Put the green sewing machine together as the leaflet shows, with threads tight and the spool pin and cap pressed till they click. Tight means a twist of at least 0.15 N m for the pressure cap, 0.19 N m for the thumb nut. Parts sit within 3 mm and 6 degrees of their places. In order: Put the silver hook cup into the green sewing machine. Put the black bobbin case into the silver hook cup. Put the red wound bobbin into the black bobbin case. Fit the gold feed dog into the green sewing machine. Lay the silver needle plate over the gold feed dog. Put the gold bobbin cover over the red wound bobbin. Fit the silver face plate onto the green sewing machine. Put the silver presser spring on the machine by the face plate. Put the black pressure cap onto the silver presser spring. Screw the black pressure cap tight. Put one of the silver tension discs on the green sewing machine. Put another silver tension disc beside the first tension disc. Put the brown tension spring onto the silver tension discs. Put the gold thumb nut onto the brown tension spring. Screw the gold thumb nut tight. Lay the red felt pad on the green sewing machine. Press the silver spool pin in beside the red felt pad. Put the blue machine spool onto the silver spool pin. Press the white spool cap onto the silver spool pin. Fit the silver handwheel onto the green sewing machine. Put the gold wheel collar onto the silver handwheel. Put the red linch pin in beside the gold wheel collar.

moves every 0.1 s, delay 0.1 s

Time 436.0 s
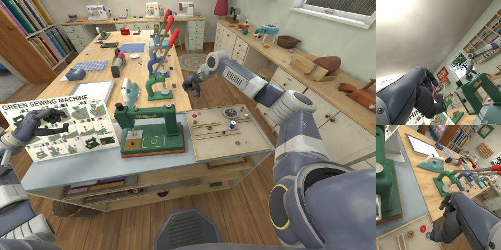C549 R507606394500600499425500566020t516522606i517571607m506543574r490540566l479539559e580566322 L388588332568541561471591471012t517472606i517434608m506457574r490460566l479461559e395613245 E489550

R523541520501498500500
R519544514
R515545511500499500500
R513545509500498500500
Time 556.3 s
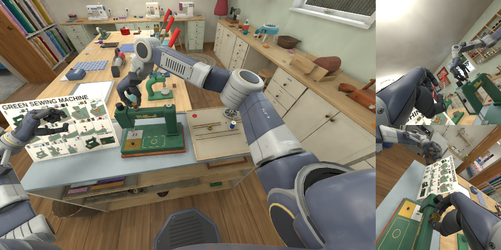C549 R443588356500600500401500516017t514529624i524561625m506561626r490543556l478541551e541552328 L388589332568541561471591471012t517472606i517434608m506457574r490460566l479461559e396613245 E489550

R502499499500518500500
R502500499500518500500
R502500499500518500500e500487498
R502500499500518499500
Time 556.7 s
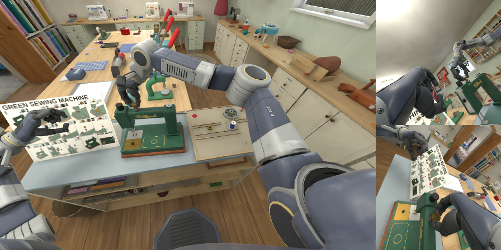C549 R443588356499600500408500539017t514529624i524560626m506561626r490543556l478541551e543549328 L388588332568541561471591471012t517472606i517434608m506457574r490460566l479461559e396613245 E489550

R502500499500518499500
R502500499500518500500
R502500499500518500500
R501499499500518500500
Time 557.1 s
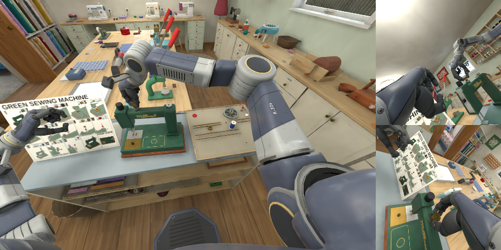C549 R443588356500600500424500565017t514529624i524561626m506561626r490543556l478541551e541542326 L388588332568541561471591471012t517472606i517434608m506457574r490460566l479461559e396612245 E489550

R501499499500518500500e488488495
R501500499500518500500
R501500498500518500500
R501500499500518500500
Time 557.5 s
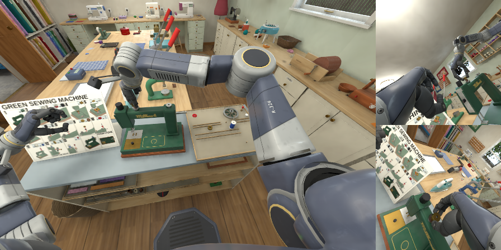C549 R443588356500600500442500581017t514529624i524560626m506561626r490543556l478541551e538538325 L388588332568541561471591471012t517472606i517434608m506457574r490460566l479461559e395612245 E489550

R501500499500518500500
R502500498500518500500
R501500498500518500500
R501500499500518499500t504523492e481496493
